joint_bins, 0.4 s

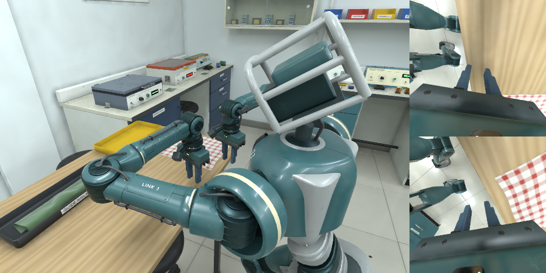R joints 110 40 -98 126 -74 85 -5, 333 -116 66, 0 0 -100, 100 -1 0, 30. L joints 94 30 -81 119 99 -97 1, 345 65 68, 0 -2 -100, 100 0 0, 30. Torso joints 254. Base. Camera -151 525 578, 62 -64 -46, -72 -69 0

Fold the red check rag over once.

128 128 128 128 128 128 128 70 128 123 128 128 129 128 132 69 128 128 128 128
